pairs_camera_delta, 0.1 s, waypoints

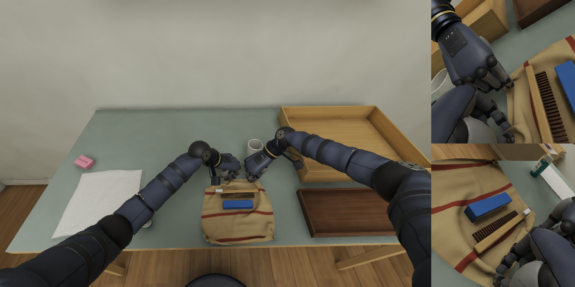R 155 147 750, 1 66 75, -92 31 -25, 0, tips 15 42 122, 16 55 124, 6 45 63, -10 43 56, -22 42 50. L 56 139 741, 2 66 75, -94 26 -20, 0, tips 16 -40 123, 18 -54 124, 7 -45 63, -10 -43 56, -22 -42 51. Base. Head 0 49. Camera 673, 0 -66 -75

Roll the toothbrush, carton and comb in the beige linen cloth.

R: position x=+1 y=+0 z=+0 rotation rx=-0.1 ry=+0.1 rz=-0.5 thumb thumb_x=+2 thumb_y=+13 thumb_z=-5 index index_x=+2 index_y=-14 index_z=-6 middle middle_x=+0 middle_y=-1 middle_z=+0 ring ring_x=+0 ring_y=+0 ring_z=+0 little little_x=+1 little_y=-1 little_z=+0 | L: position x=+0 y=+0 z=+0 rotation rx=-0.2 ry=-0.1 rz=+0.1 grip=+1 thumb thumb_x=+1 thumb_y=-14 thumb_z=-6 index index_x=+2 index_y=+15 index_z=-6 middle middle_x=+0 middle_y=+0 middle_z=+0 ring ring_x=+0 ring_y=+1 ring_z=+0 little little_x=+0 little_y=+0 little_z=+0 | base forward=+0 left=+0 turn_left=+0.1 | head pan=+0.4 tilt=-0.2
